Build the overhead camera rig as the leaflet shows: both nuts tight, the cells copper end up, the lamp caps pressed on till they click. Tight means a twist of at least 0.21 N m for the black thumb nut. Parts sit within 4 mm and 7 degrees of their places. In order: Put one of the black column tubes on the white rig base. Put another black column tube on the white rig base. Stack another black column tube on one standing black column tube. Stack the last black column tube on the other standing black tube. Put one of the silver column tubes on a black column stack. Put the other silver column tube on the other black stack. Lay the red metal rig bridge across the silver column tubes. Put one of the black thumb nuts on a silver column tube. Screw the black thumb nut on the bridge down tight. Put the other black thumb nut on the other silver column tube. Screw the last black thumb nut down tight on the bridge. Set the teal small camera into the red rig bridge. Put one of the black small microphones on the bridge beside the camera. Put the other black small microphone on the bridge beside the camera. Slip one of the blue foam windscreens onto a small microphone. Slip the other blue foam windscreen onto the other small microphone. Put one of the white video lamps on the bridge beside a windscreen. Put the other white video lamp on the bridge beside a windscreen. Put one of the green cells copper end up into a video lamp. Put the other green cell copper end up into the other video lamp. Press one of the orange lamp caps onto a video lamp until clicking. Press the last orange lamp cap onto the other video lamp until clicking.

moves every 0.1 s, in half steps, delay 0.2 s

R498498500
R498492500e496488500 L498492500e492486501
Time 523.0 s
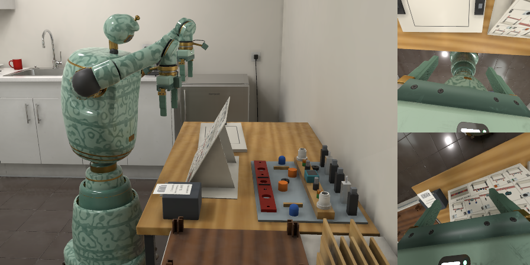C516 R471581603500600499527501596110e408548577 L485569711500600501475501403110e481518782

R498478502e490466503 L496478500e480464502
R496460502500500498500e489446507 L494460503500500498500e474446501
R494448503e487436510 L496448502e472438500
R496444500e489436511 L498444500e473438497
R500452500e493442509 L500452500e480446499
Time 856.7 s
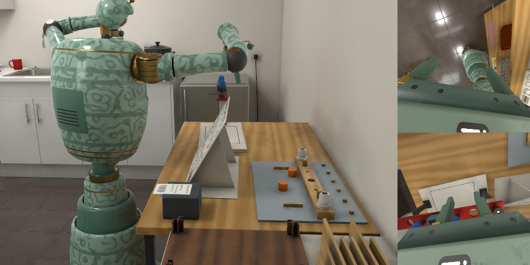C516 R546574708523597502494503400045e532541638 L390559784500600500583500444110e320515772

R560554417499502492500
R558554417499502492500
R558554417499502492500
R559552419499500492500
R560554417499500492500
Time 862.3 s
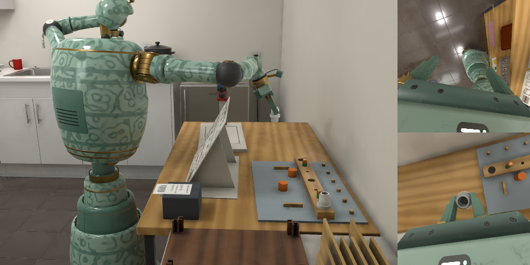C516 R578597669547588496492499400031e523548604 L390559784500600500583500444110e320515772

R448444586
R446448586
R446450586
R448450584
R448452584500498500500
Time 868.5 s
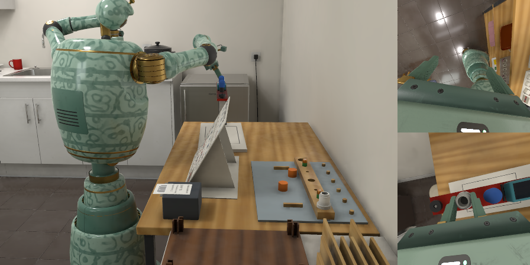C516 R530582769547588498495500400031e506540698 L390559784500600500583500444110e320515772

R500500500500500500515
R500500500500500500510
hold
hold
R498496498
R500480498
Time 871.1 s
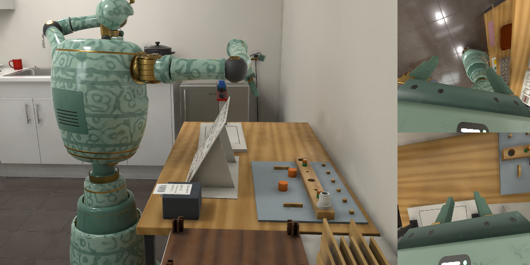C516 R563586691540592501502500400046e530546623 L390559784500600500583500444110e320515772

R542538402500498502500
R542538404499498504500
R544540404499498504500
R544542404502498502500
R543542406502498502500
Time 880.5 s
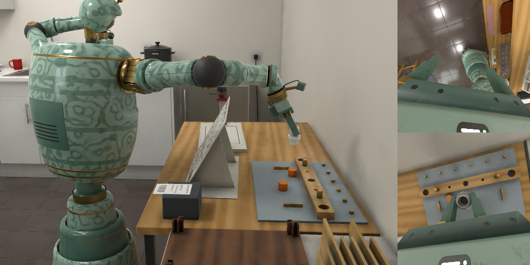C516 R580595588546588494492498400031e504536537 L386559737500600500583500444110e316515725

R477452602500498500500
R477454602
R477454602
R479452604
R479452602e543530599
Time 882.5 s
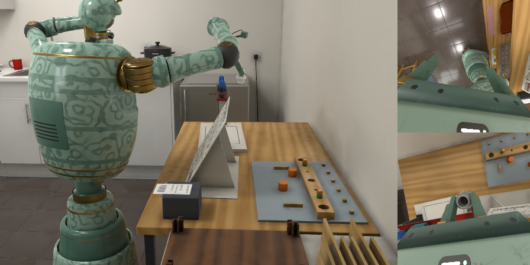C516 R542562690547588496493499400031e521533623 L386559737500600500583500444110e316515725

R415530554e472506554
R414534549500498500500e467504557
R418534546e466504551
R435528535
R455522522
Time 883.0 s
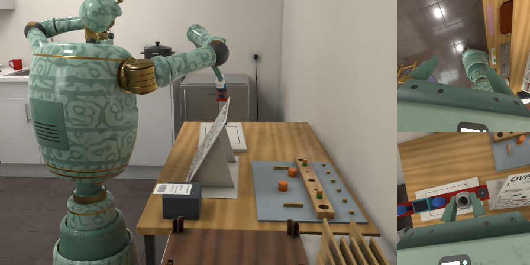C516 R520570706547588497494499400031e513533638 L386558737500600500583500444110e316515725

R478508510
hold
hold
hold
R500498500
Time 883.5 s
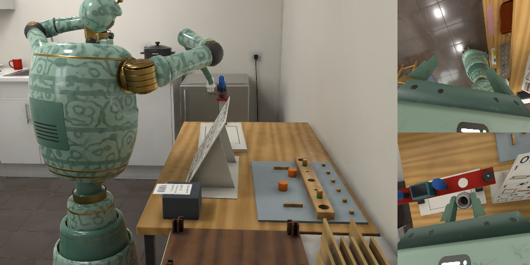C516 R514573709547588497494499400031e510534642 L386559737500600500583500444110e316515725

hold
R508498499
R527498497
R545500496502500500500
R558500496502498500500
R551504497
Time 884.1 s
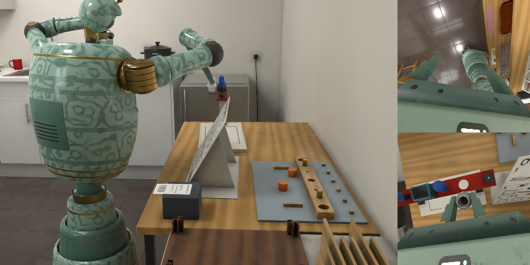C516 R518573708547588497494499400031e511535641 L386559737500600500583500444110e316515725

R531510498
R513512498
R504506499
hold
hold
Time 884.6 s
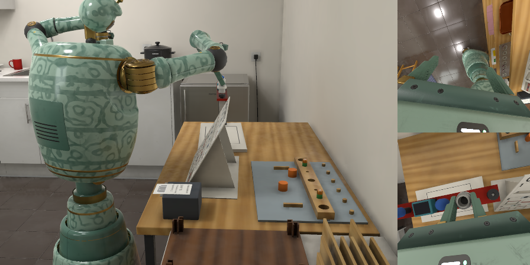C516 R527575708547588498495500400031e513539639 L386559737500600500583500444110e316515725

hold
hold
R498498498
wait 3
R498502498
R498506498
R500510498
R500510500
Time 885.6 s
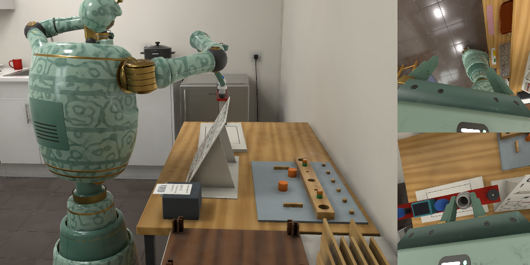C516 R527576708547588498495500400031e513539639 L386559737500600500583500444110e316515725

R498510500
R498510500
R500510498
R500510498
R498510500
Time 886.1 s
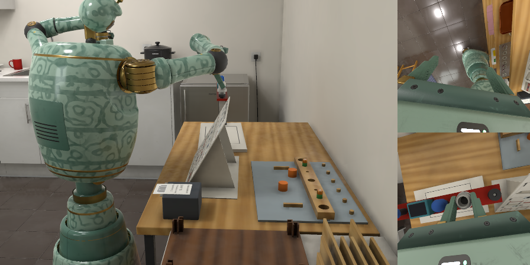C516 R527579708547588498495500400031e514541639 L386559737500600500583500444110e316515725

R498510500
R498510500
R500508498
hold
hold
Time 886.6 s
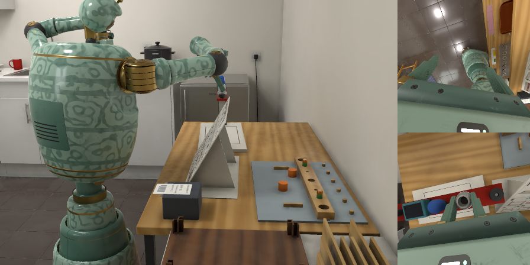C516 R527582708547588498495500400031e514543639 L386559737500600500583500444110e316515725

R500500500
R500500500500502502515
R500500498500502500510
R500498498500500500500
hold
R498496500
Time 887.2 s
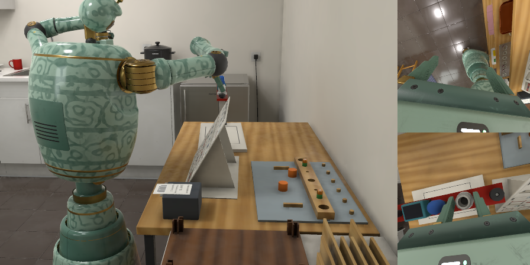C516 R527582708547588497495500400041e514543639 L386559737500600500583500444110e316515725

R498482500
R500462498
R503442492
R508436481500500500497
R522460449
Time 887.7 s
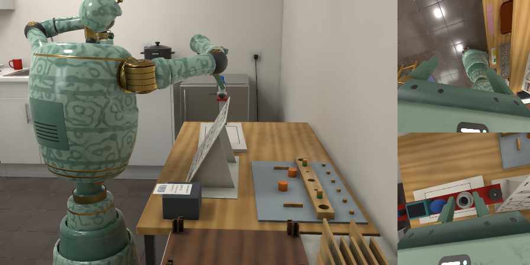C516 R527578708546589497495500400041e514540639 L386559737500600500583500444110e316515725

R535490417500500502496
R543506400499502504500
R543512396499502504500e544518402
R543516398
R541522400499502504500
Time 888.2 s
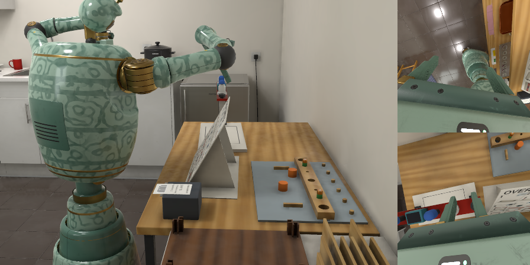C516 R535571690545589498495500400034e524536619 L386559737500600500583500444110e316515725

R541528400
R541534400499502504497
R541540400499500504497
R538542403
R538542403500502502500
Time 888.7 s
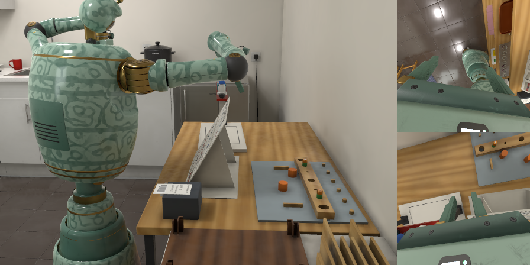C516 R545578663543590498494501400031e529544591 L386559737500600500583500444110e316515725

R538542403499502504500
R538542403
R538542405500502502500
R538542405502502502500
R536542405
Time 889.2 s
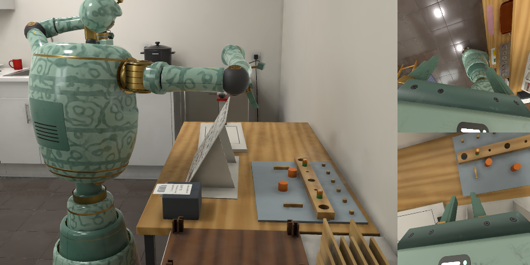C516 R556589637541591497493500400031e523548565 L386559737500600500583500444110e316515725

R538540403500500502500
R538540403499502504500
R538542403
R538542403502502502500
R538540403
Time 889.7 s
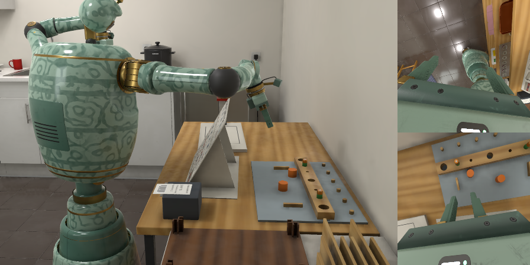C516 R565599614539592497492500400031e515545549 L386559737500600500583500444110e316515725

R538540403e468492464
R538540405502500502500e473498471
R538542405e481498480
R538542405500502502500e484498485
R540540404e493504493
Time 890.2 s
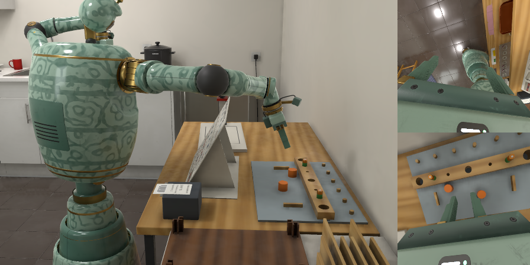C516 R575611588537593497492500400031e506542539 L386559737500600500583500444110e316515725

R540540406e495508495
R538540405502500502500
R537538409
R535536417500502500500
R528526436
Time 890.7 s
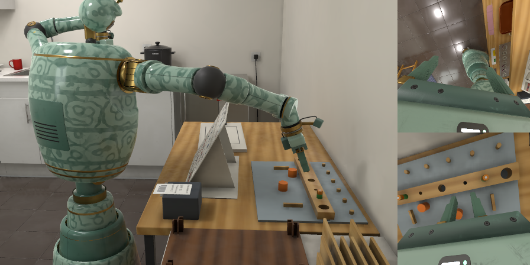C516 R586623559534594497491500400031e505544538 L386559737500600500583500444110e316515725

R518516457
R508508479
hold
hold
hold
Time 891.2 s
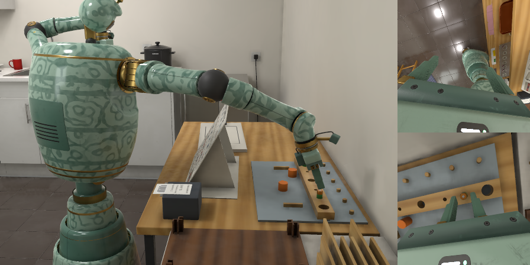C516 R592628546534594497491500400031e508546540 L386559737500600500583500444110e316515725

hold
hold
R500500500
R500502502500500502500
hold
hold
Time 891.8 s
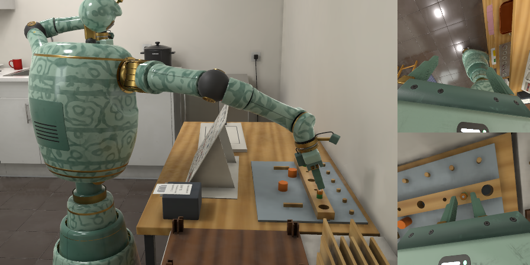C516 R592628546534594497491500400031e508546540 L386559737500600500583500444110e316515725

hold
R502516500498500500500
R504532501
R504534501498498502500
R502526500
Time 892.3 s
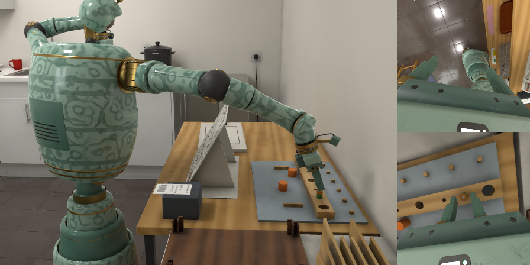C516 R592631547533594496491499400031e509547541 L386559737500600500583500444110e316515725

R500514500
hold
hold
R498498498500502500469
hold
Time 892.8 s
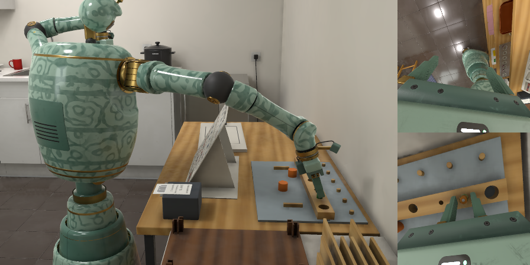C516 R592636547533594496492498400031e512548545 L386559737500600500583500444110e316515725

hold
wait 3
R500482500
R500462502
R497442506
R492430513500498500500
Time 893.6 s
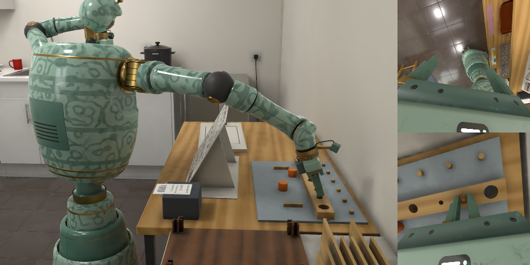C516 R592635547533594495491498400016e511548544 L386559737500600500583500444110e316515725

R481432537
R470442566
R462450585e484490485
R457456592e488492490
R457458592e496494497
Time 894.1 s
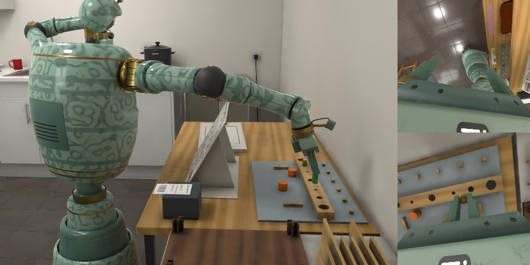C516 R588617557533594495491498400016e504543537 L386559737500600500583500444110e316515725

R456458594502498502500e505496505
R456458596
R456458596
R456458594500498502500
R454458595
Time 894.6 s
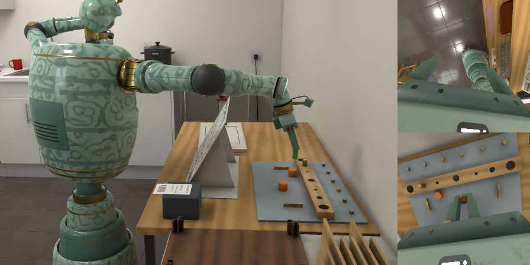C516 R578606579534594496492499400016e504541537 L386559737500600500583500444110e316515725

R454458595
R456458596
R456458594500498500500
R456458594
R456456594
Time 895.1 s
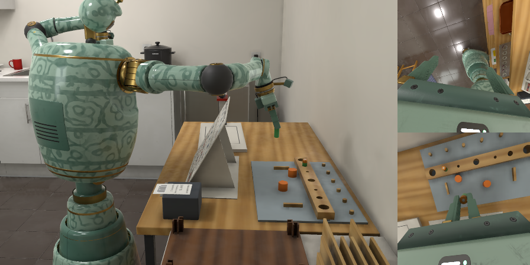C516 R567595604534594496492499400016e511542544 L386559737500600500583500444110e316515725

R458456594
R459456592
R459456592500498500500e537506588
R459456592e531494595
R459454592e526488594
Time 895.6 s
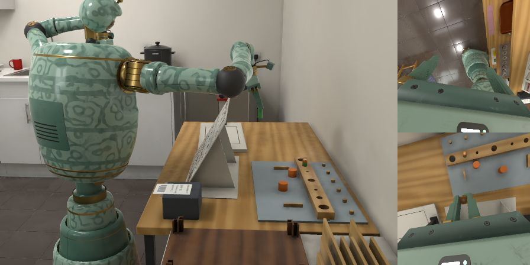C516 R556583630534594497493499400016e522548562 L386559737500600500583500444110e316515725

R457456592e519476599
R457456592e511466596
R457456590e502450588
R457456590500498500500e494442586
R457454590e486444589 Le502500500
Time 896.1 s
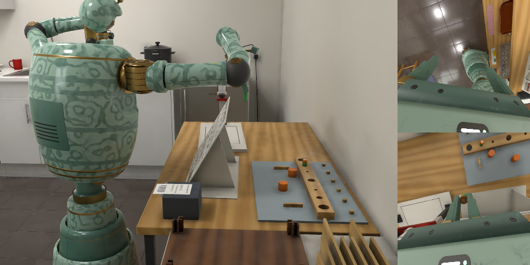C516 R543571657534594497493499400016e528540593 L386559737500600500583500444110e316515725

R457458592e478444587 Le502500500
R457464592502500498500
R455472589
R451484589502498498500
R449494588
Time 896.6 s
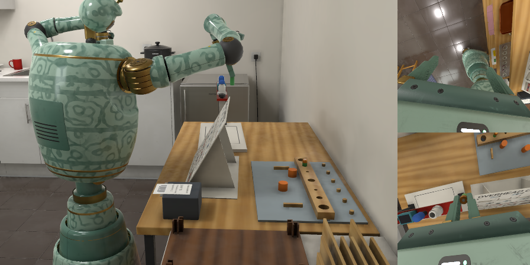C516 R533561680534594497494499400016e524528612 L386559737500600500583500444110e316515725

R450506584
R451514577
R461516558
R473514538
R487510518
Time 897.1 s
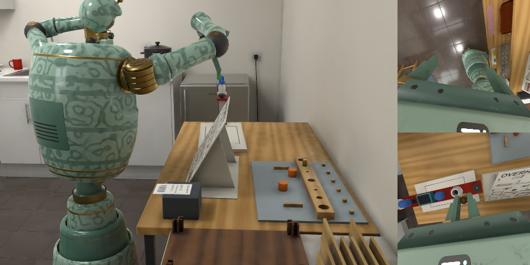C516 R519561704534594497495499400016e511525637 L386559737500600500583500444110e316515725

hold
hold
hold
hold
hold
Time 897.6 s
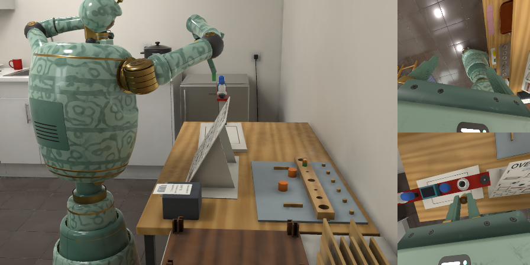C516 R517562708534594498495500400016e510526639 L386559737500600500583500444110e316515725

R500498498
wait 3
R512500500
R526502501
R537504499
R541506499
R531510499500500500500
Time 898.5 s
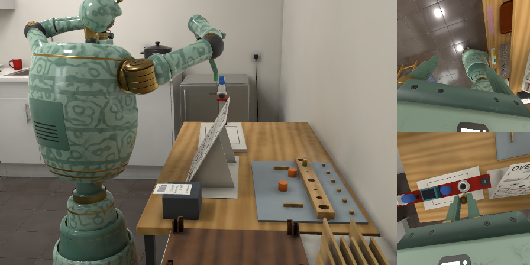C516 R520563708534594498495500400016e510527639 L386559737500600500583500444110e316515725

R514514501
R502508500500498500500
R500502500
hold
hold
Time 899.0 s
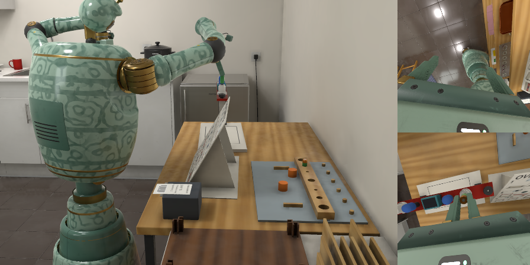C516 R526565708534594498495499400016e512530639 L386559737500600500583500444110e316515725

R498500498
R498504498
R498508498500502500500
R500510500
R500510500
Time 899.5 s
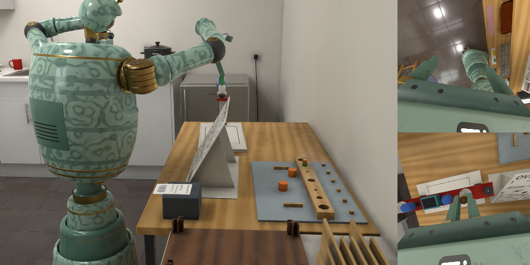C516 R526566708534594498495499400016e512530639 L386559737500600500583500444110e316515725

R498510500
R498510498
R500512498
R500512498
R500510500
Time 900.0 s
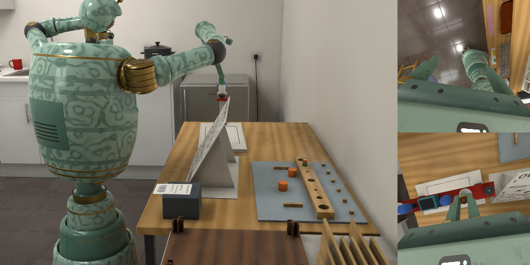C516 R526570708534594498495499400016e512533639 L386559737500600500583500444110e316515725

R500510500
R500510500
R500510498
R498510498
R498512498
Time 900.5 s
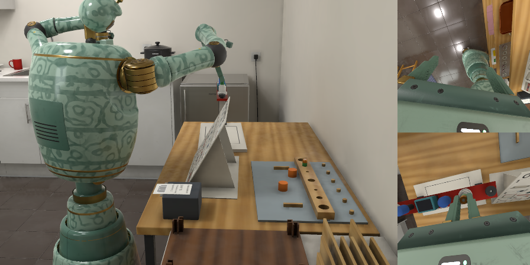C516 R526573708534594498495499400016e513534639 L386559737500600500583500444110e316515725

R500512500
R500510500
hold
hold
hold
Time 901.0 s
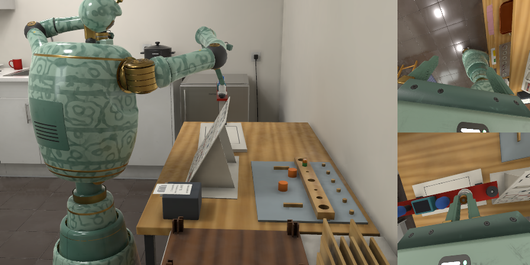C516 R526575708534594498495500400016e513536638 L386559737500600500583500444110e316515725

R500502500
R500500500500500500515
R500500500500500500511
hold
R498498498
R498494498
R500480498
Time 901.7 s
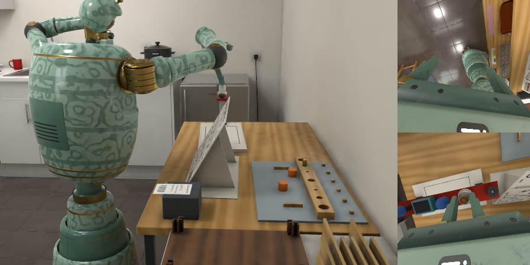C516 R526575708534594498495499400027e513536638 L386559737500600500583500444110e316515725

R503466496
R515460484
R530466467500498498504
R552486447
R568508429500498498500
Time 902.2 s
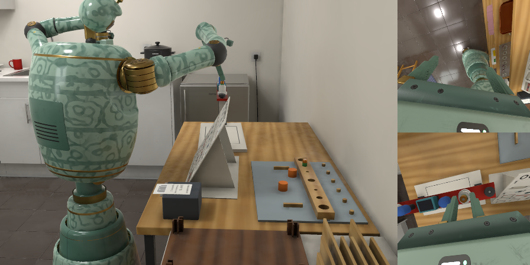C516 R528568706534594498495500400027e514532635 L386559737500600500583500444110e316515725

R572524420500496498500
R566532417500496498500
R558538415500498498500
R553542412501498496500
R551546412
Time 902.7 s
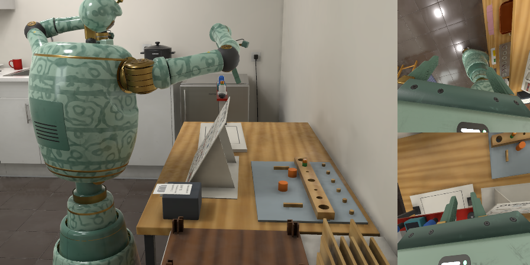C516 R545573686536593500498500400031e525539614 L386559737500600500583500444110e316515725

R551546412498498498500
R550546414498496498500
R551544412
R551544412500498498500
R551544412501496496500
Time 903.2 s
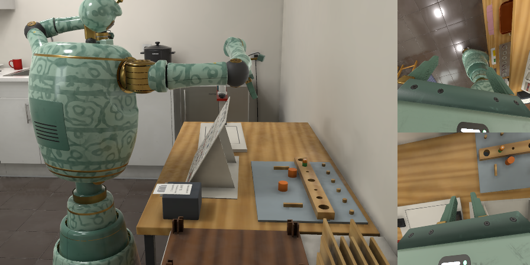C516 R559585663539592500501500400031e528548590 L386559737500600500583500444110e316515725

R550544414
R550544414500498498500
R550546414501498496500
R551544412501498496500
R551544412501498496500
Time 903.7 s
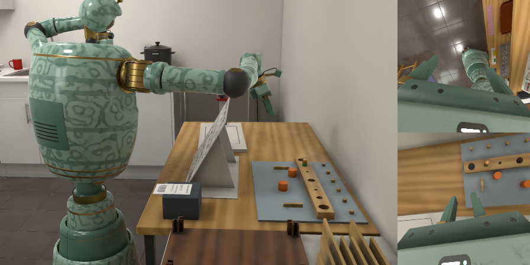C516 R573597639541591502503500400031e525551569 L386559737500600500583500444110e316515725

R551544412501496496500
R550544414
R550544414501498496500
R551544412501498496500
R550544414501498496500
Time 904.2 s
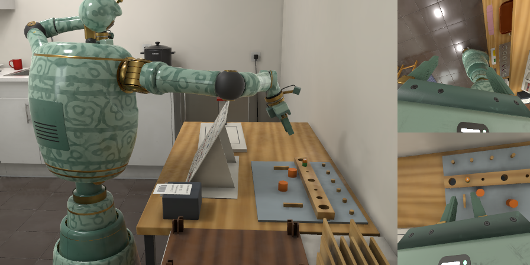C516 R586609615544590503506500400031e519549556 L386559737500600500583500444110e316515725

R550542418503498496500
R545540423
R535530439500498498500
R523520462500498498500
R511510482
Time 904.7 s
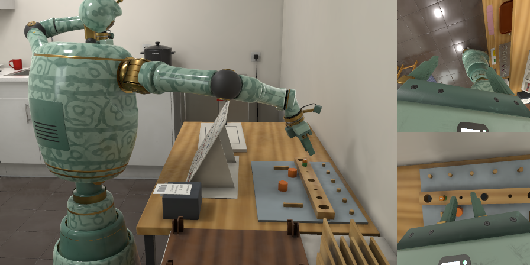C516 R598619595546589504508500400031e517548553 L386559737500600500583500444110e316515725

hold
R498500500
hold
hold
hold
hold
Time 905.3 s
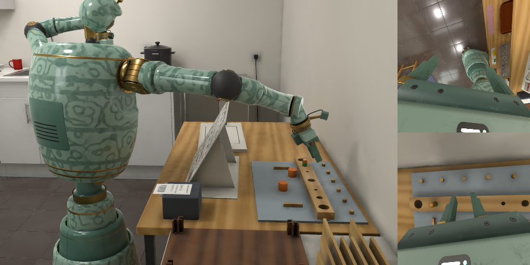C516 R601622590546588505509500400031e517548553 L386559737500600500583500444110e316515725

R498500502
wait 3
B501501500
B503502498
B507504496
B511507495
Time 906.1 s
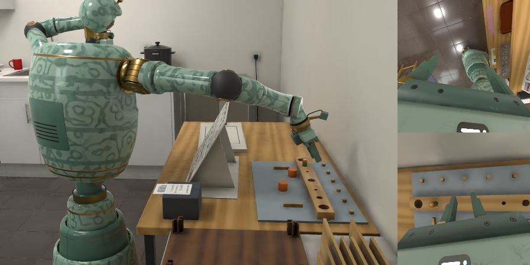C516 R601622590546588505509500400031e517548553 L386558737500600500583500444110e316515725

B514510493
B517512492
B521514490
B524516489
B526518487
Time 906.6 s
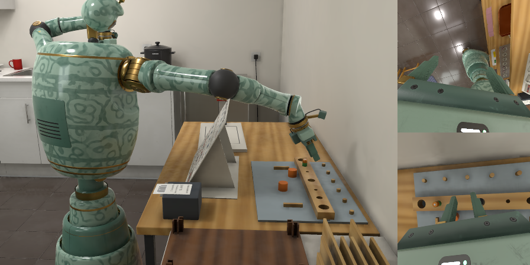C516 R601622594546588504507500400031e516548558 L389558746500600500581500442110e318515734

B527519486
B529520486
B531520486
B531521485
B531521485
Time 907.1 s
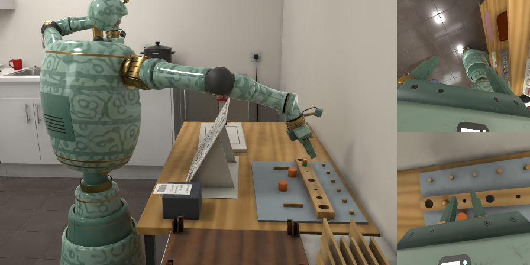C516 R600622601547588501502500400031e514548569 L396558763500600500578500438110e324515754

B531521485
B530520485
B529519486
B527518487
B525517488
